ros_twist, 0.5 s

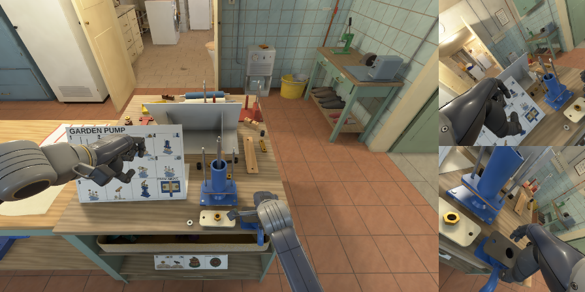R 472 -139 61, 3 -10 -99, 100 -3 3, 74, tips 15 2 124, 23 91 125, 6 91 125, -10 40 66, -21 39 60. L 458 207 330, 25 -18 -95, -92 26 -29, 20, tips 17 -23 106, 17 -72 108, 6 -43 74, -10 -40 66, -21 -39 60. Base. Head 0 43. Camera 116 1 717, 73 0 -68, 0 -100 0

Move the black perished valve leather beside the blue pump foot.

right_twist: {linear: {x: -0.002, y: 0.004, z: -0.006}, angular: {x: 0.00, y: 0.00, z: 0.00}}
right_gripper: {position: 0.074}
right_thumb: {thumb_x: 0.000, thumb_y: 0.000, thumb_z: 0.000}
right_index: {index_x: 0.000, index_y: 0.000, index_z: 0.000}
right_middle: {middle_x: 0.000, middle_y: 0.000, middle_z: 0.000}
right_ring: {ring_x: 0.000, ring_y: 0.000, ring_z: 0.000}
right_little: {little_x: 0.000, little_y: 0.000, little_z: 0.000}
left_twist: {linear: {x: 0.000, y: 0.000, z: 0.000}, angular: {x: 0.00, y: 0.00, z: 0.00}}
left_gripper: {position: 0.020}
left_thumb: {thumb_x: 0.000, thumb_y: 0.000, thumb_z: 0.000}
left_index: {index_x: 0.000, index_y: 0.000, index_z: 0.000}
left_middle: {middle_x: 0.000, middle_y: 0.000, middle_z: 0.000}
left_ring: {ring_x: 0.000, ring_y: 0.000, ring_z: 0.000}
left_little: {little_x: 0.000, little_y: 0.000, little_z: 0.000}
cmd_vel: {linear: {x: 0.000, y: 0.000}, angular: {z: 0.000}}
head: {pan: 0.00, tilt: 0.00}
